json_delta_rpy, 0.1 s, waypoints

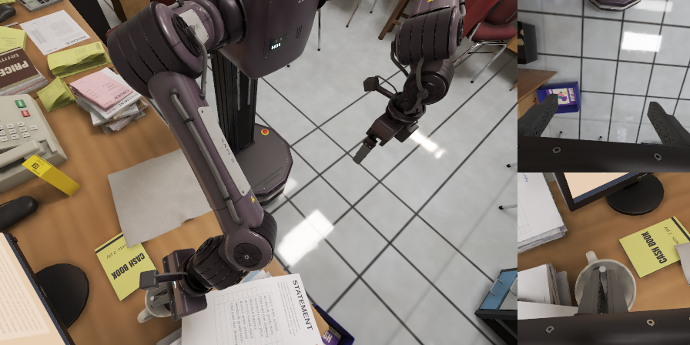R 460 -623 142, -23 -63 -74, -94 34 0, 7. L 512 -27 221, 0 0 -100, 0 100 0, 110. Camera 577 -499 712, -33 34 -88, 64 77 6

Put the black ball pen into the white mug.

{"right": {"position": {"x": -1.0, "y": 1.4, "z": 2.2}, "rotation": {"roll": 0.4, "pitch": -0.2, "yaw": -0.1}, "grip": 0.32}, "left": {"position": {"x": 0.1, "y": 0.1, "z": 0.2}, "rotation": {"roll": -0.1, "pitch": 0.0, "yaw": 0.0}}}
